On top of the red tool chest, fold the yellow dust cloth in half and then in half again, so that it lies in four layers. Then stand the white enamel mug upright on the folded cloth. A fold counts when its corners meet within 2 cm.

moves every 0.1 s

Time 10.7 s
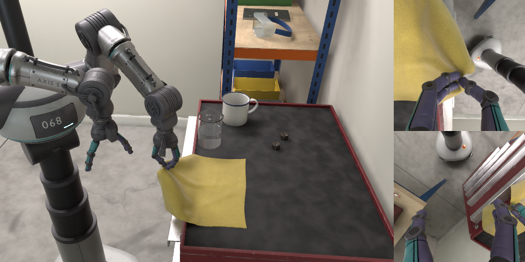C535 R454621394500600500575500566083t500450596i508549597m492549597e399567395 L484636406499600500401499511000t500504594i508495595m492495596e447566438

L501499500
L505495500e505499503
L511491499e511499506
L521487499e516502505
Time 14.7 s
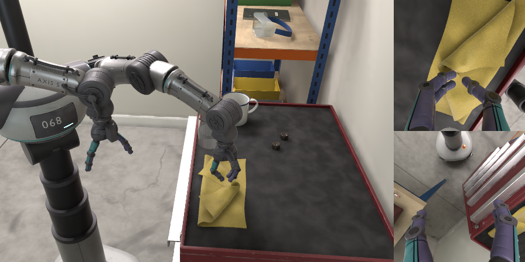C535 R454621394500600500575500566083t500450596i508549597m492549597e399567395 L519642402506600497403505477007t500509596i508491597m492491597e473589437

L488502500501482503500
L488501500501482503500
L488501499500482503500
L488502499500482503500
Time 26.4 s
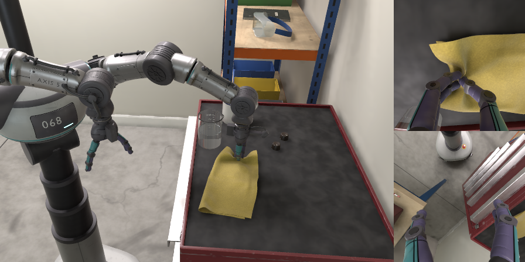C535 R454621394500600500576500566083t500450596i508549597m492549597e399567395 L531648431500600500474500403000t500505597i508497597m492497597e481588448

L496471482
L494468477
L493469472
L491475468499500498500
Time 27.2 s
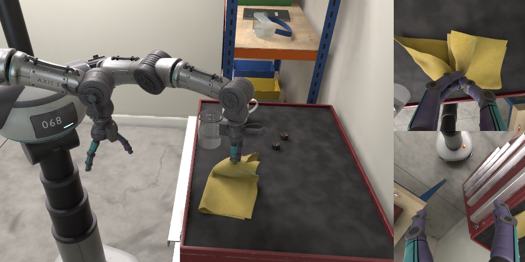C535 R454621394500600500575500566083t500450596i508549597m492549597e399567395 L525633406506600495474497403000t500505596i508497597m492497597e476591439

L492526472496500496500
L493528476496500497500
L495525481496500497500
L496517487
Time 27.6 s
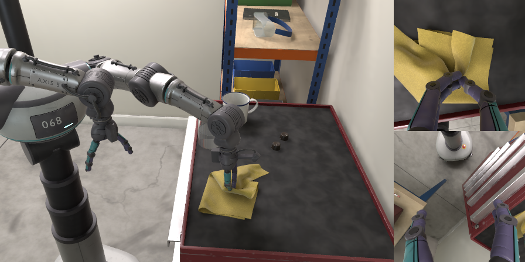C535 R454621394500600500575500566083t500450596i508549597m492549597e399567395 L522644395511599489474493404000t500505596i508497597m492497597e474597435

L497510493498500499500
L499504496499500499500
hold
hold
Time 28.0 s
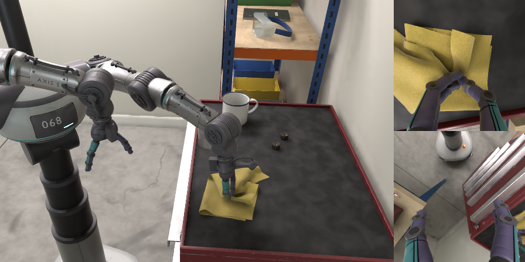C535 R454621394500600500576500566083t500450596i508549597m492549597e399567395 L521647393512599488474492404000t500505596i508497597m492497597e474599434

hold
Lt500492497i500504498m500505498
Lt500500498i500498499m500498499
Lt500508500i500490500m500490500
Lt500511500i500488500m500488500
Lt500510500
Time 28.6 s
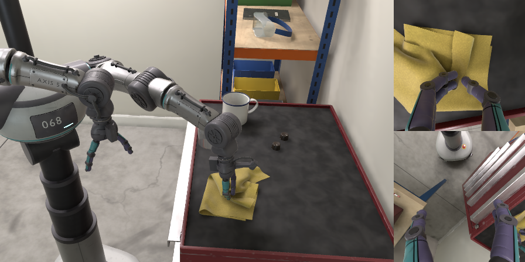C535 R454621394500600500576500566083t500450596i508549597m492549597e399567395 L521647393512599488474492404009t500510596i508490597m492490597e474599434

hold
hold
hold
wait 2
L499501502501500501500
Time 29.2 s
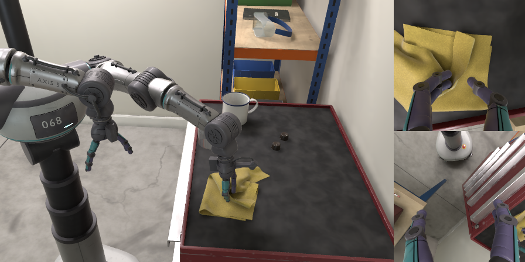C535 R454621394500600500576500566083t500450596i508549597m492549597e399567395 L521647393512599488474492404020t500516596i508485597m492485597e474599434

L498502502502500502500
L496503500502500502500
L493503497
L490502491
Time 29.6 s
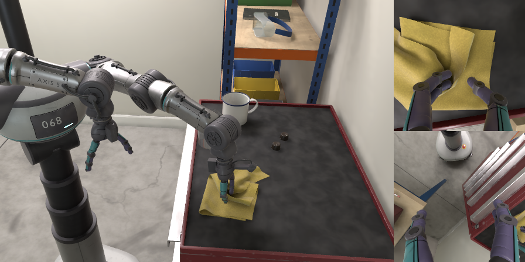C535 R454621394500600500575500566083t500450596i508549597m492549597e399567395 L520648393510599490474493404020t500516596i508484597m492485597e473600433

L489500486498500499500
L490500484497500499500
L489500483496500498500
L489500483496500498500
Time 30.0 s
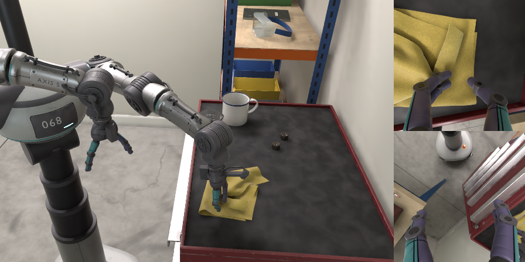C535 R454621394500600500575500566083t500450596i508549597m492549597e399567395 L515648386512598487474490404020t500516596i508484597m492485597e471600431

L490498483496500498500
L491497483496501497500
L492496484496501497500
L494489488496500498500
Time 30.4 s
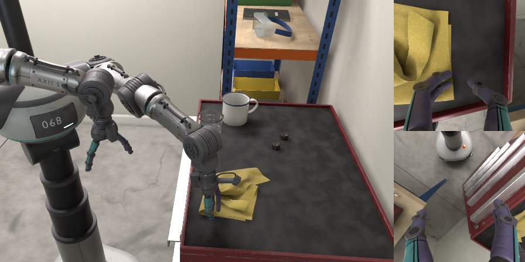C535 R454621394500600500576500566083t500450596i508549597m492549597e399567395 L511647379515597481472486405020t500516596i508484597m492485597e468601428

L496483493497500498500
L498482497498500499500
L499486499
L500492500
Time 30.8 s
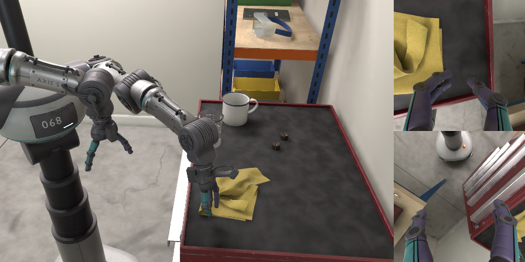C535 R454621394500600500576500566083t500450596i508549597m492549597e399567395 L510640376517596478472483405020t500516596i508484597m492485597e467598428

hold
L500499500
hold
hold
